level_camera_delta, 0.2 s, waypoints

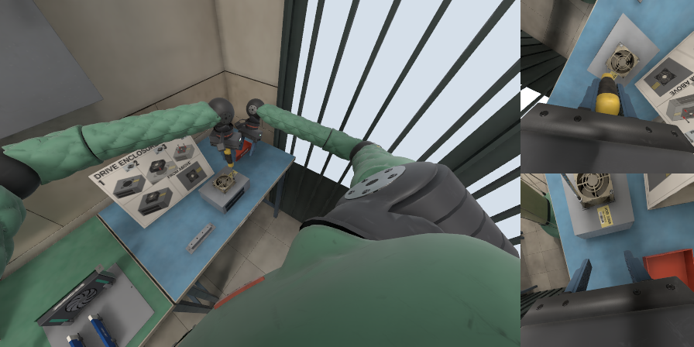R -71 609 654, -25 91 -34, -81 0 58, 60. L -127 515 510, 0 100 0, -98 0 22, 29. Base. Head -38 50. Camera 772, 0 77 64, 100 0 0

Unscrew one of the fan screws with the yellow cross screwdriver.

R500501501 L500505500500500500471 B500500500 E502500
